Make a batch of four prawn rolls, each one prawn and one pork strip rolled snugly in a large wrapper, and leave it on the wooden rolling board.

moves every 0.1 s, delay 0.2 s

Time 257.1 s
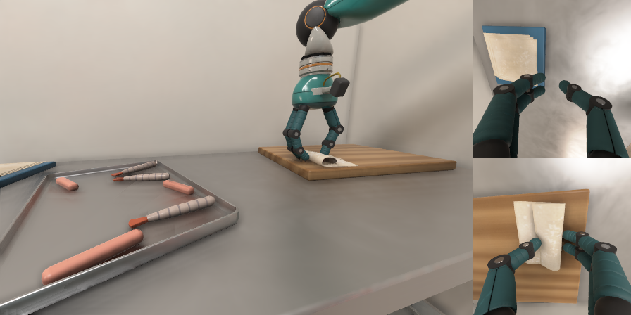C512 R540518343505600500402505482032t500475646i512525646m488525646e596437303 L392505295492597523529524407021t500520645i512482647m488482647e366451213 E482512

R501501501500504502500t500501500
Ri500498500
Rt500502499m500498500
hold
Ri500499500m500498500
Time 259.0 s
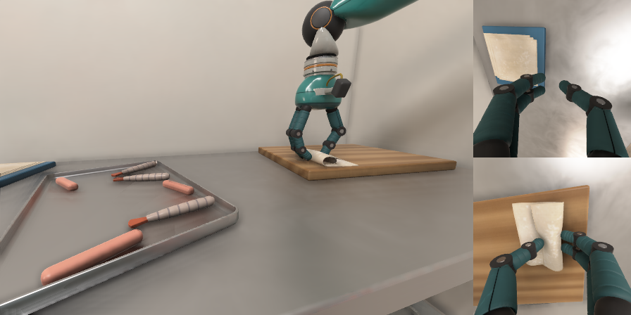C512 R541518343503600500401503487025t500479645i512521646m488521646e597437302 L392505295492597523529524407021t500520645i512482647m488482647e366451213 E482512

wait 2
R501500501499500502500
R501499501499500504500
R500499500499500505500i500499500m500499500
R500499500499500505500
R501499501500500505500
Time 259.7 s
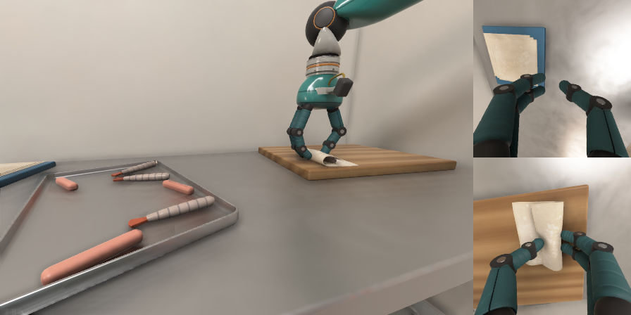C512 R541518343498600499401498487025t500479645i512521646m488521646e599438301 L392505295492597523529524407021t500520645i512482647m488482647e366451213 E482512

R501499501500500505500t500501500
R501500500499500506500
R501499500499500507500
R501499501499500507500m500499500
R501500501499500506500
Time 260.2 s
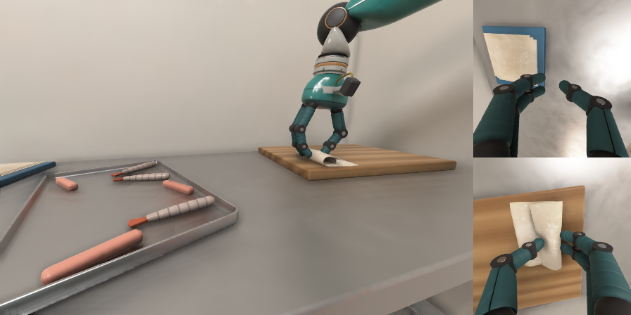C512 R541518344488599498402488487024t500479645i512520646m488520646e603440299 L392505295492597523529524407021t500520645i512482647m488482647e366451213 E482512

R501500501499500506500
R500499500499500506500i500499500
R500499500499500506500e506500496
R501500500500501505500
R501501500500501503500t500501500
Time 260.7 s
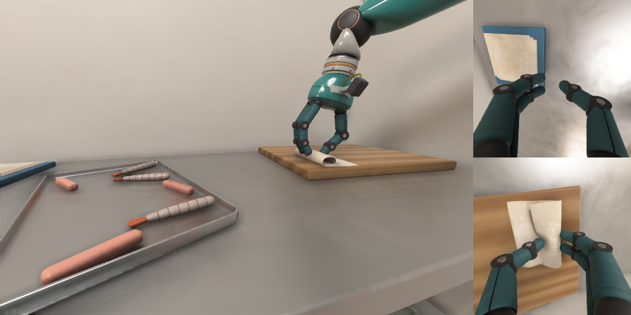C512 R541517344475597496404475487023t500479645i512520646m488520646e608442296 L392505295492597523529524407021t500520645i512482647m488482647e366450213 E482512

hold
Rt500499501
Rt500500501i500499500m500499500
hold
Rm500498500
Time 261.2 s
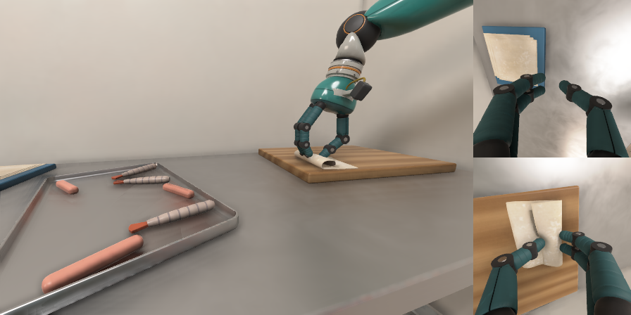C512 R541518344473596496405472488022t500480645i512519646m488519646e609443295 L392507295492597523529524407021t500520645i512482647m488482647e366451213 E482512

Ri500499500
hold
hold
R498500500
R497500499500499499500t500499500i500501500m500501500
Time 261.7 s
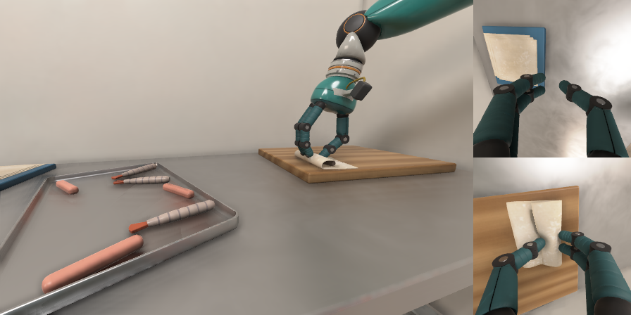C512 R541518344473596496405473488020t500481645i512518646m488518646e609443295 L392507295492597523529524407021t500520645i512482647m488482647e366451213 E482512

Rt500498500i500502500m500503500
R499500500500500499500t500497500i500504500m500504500
Rt500497500
hold
Rt500497500
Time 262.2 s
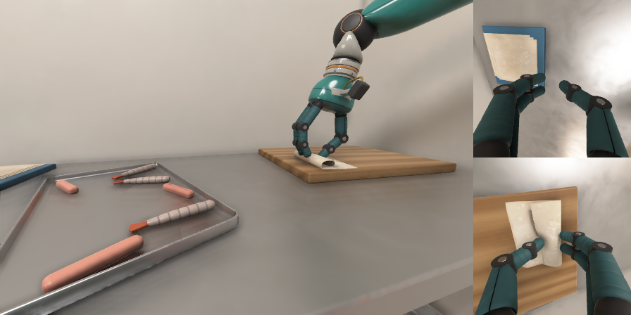C512 R540518344474597496404474488025t500478645i512521646m488521646e608443296 L392507295492597523529524407021t500520645i512482647m488482647e366451213 E482512

hold
R500500500500500499500t500495501i500503500m500503500
R498500500500500497500t500495501
R497501500501500495500t500495501
R498502500502500491500
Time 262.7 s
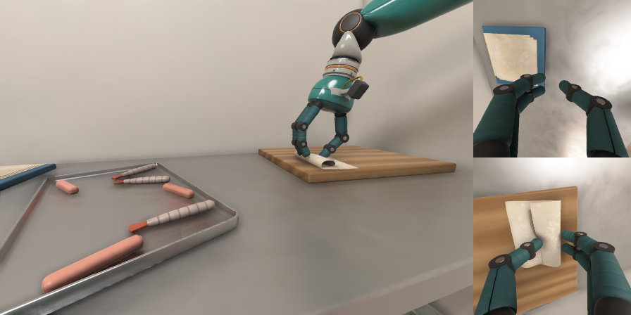C512 R540518344475597496404475488030t500476645i512523646m488523646e607443296 L392507295492597523529524407021t500520645i512482647m488482647e366451213 E482512

R498503499501500489500
R498504500501500489500
R499504500502500489500e482492508
R499503499502500489500
R500502500501500491500
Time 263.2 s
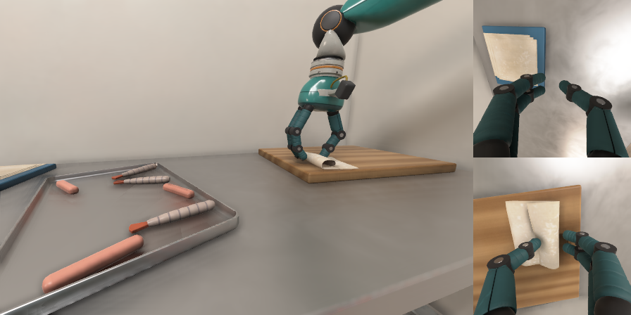C512 R539519343495600499401495487033t500474645i512525646m488524646e599439301 L392507295492597523529524407021t500520645i512482647m488482647e366452213 E482512

hold
Rt500501500
Rt500502500
hold
Rt500508499i500493500m500492500
R501501500t500502499i500500501m500499500
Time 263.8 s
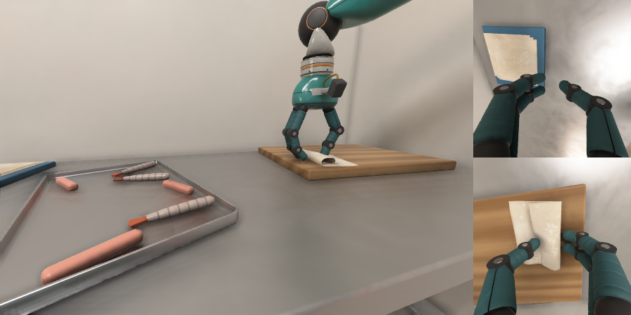C512 R539518344503600500401503487035t500473646i512525646m488525646e595436303 L392505295492597523529524407021t500520645i512482647m488482647e366451213 E482512

R502501500t500505499i500497500m500497500
R502502500t500506498i500497499m500496499
R502502500t500506499i500496499
hold
Ri500497500
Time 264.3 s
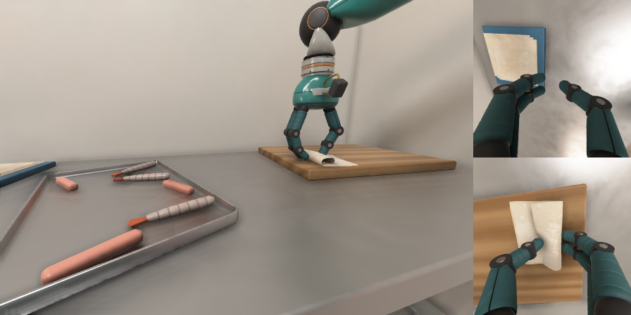C512 R540518344503600500401503487024t500480644i512521646m488521646e596436302 L392505295492597523529524407021t500520645i512482647m488482647e366451213 E482512

Rt500502500m500497500
Ri500497500
Rt500503499i500496499
Rm500497499
hold
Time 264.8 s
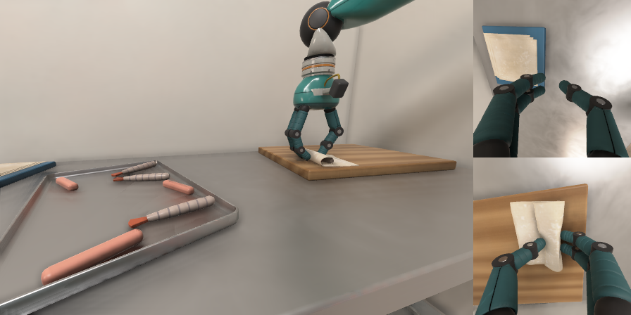C512 R540518344503600500401503487022t500481645i512520646m488520646e596437302 L392505295492597523529524407021t500520645i512482647m488482647e366451213 E482512

hold
hold
hold
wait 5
R500500500500500502500
R501500500499500504500
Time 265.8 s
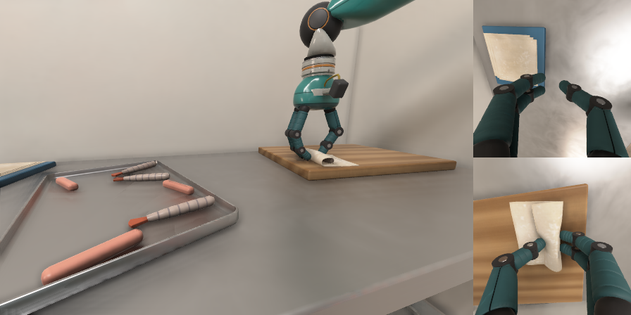C512 R540518344503600500401503487020t500482644i512519646m488519646e596437302 L392505295492597523529524407021t500520645i512482647m488482647e366451213 E482512

R501500500499500505500
R500499500500500504500
R500499500500500504500
R501500501499500505500
R501501501499500505500
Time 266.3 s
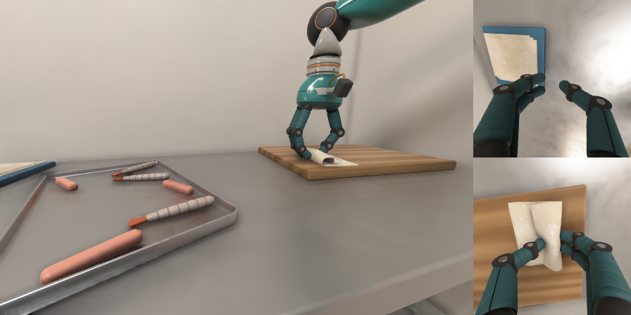C512 R540518344496600499401495487020t500482644i512519646m488519646e600438301 L392505295492597523529524407021t500520645i512482647m488482647e366451213 E482512

R501501500499500505500
R501500500499500504500
R501500500500500504500
R501500500500500505500
R501500500499500505500
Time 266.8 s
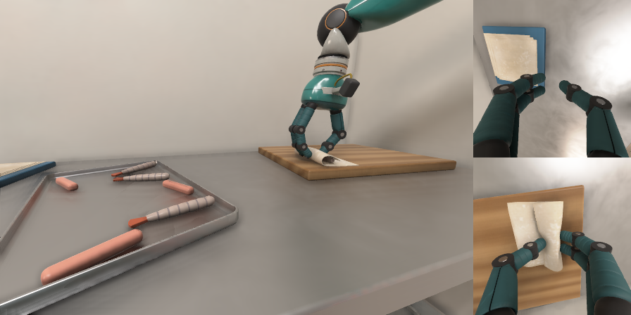C512 R540518344487599498402487487019t500482644i512518646m488518646e603440299 L392505295492597523529524407021t500520645i512482647m488482647e366451213 E482512

R501500500499500505500
R502499500499500505500
R502500500499500505500
R501500500500500505500
R501500500500500505500t500502500
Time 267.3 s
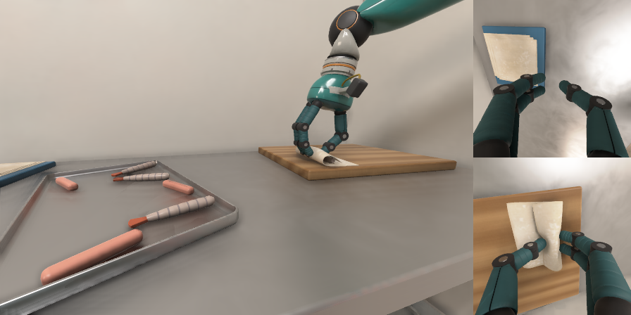C512 R541518344478598496403478488018t500482644i512518646m488518645e606441297 L392505295492597523529524407021t500520645i512482647m488482647e366451213 E482512

R501500500499500505500
hold
R500500500500500501500m500498500
Ri500497500
hold
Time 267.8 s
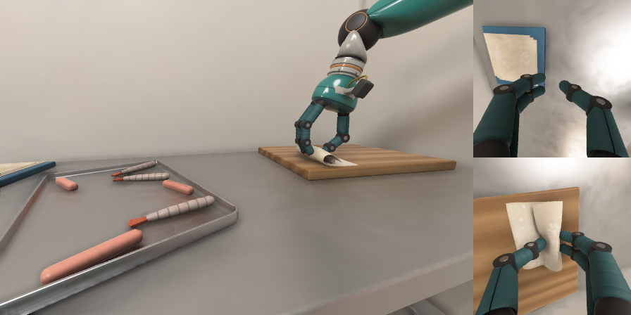C512 R541517344471596496405471488018t500483644i512518646m488518645e609443295 L392505295492597523529524407021t500520645i512482647m488482647e366451213 E482512

Rt500503500
R498501500500500499500t500503499m500497499
R496501499500499497500t500504499i500497499
R495500499500499497500
R494501498501499497500
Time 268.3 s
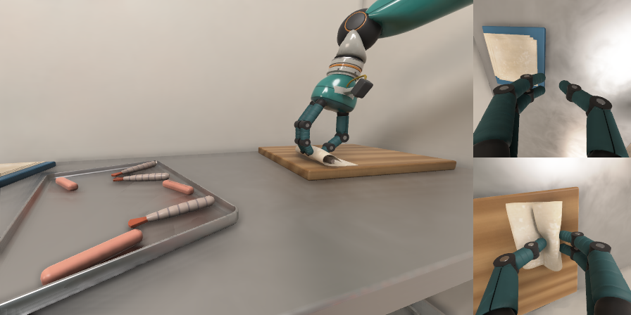C512 R541517343473596496405473487018t500483644i512518646m488518646e608442296 L392505295492597523529524407021t500520645i512482647m488482647e366451213 E482512

R494501498501498496500
R493501498500499496500e490493506
R492501499500499496500
R492502499501498496500
R494502498501499496500
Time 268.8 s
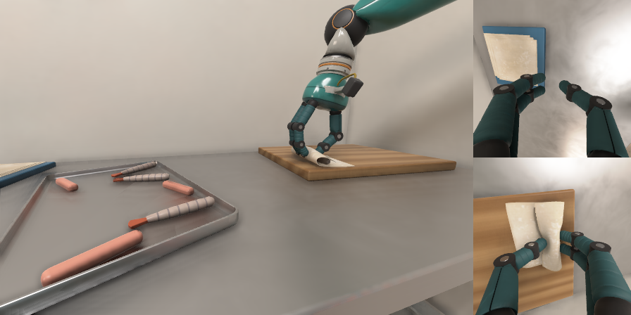C512 R537517343480598496403480485017t500483644i512518646m488517646e604440298 L392505295492597523529524407021t500520645i512482647m488482647e366451213 E482512

R494501498501499496500
R493502499500498496500
R492502498500498497500
R493502498501499496500
R494502498501499496500
